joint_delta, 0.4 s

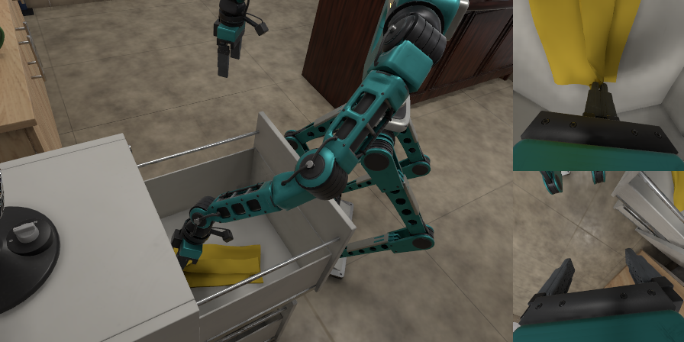R joints 92 0 -101 71 -84 80 -109, 469 62 750, 0 0 -100, 0 100 0, 94. L joints 24 49 -54 50 48 -37 29, 424 537 426, 26 26 -93, -33 93 17, 3. Torso joints 30. Camera 195 942 1326, 11 -66 -74, -95 -28 11

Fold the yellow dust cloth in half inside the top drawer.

L493493505470504528495501
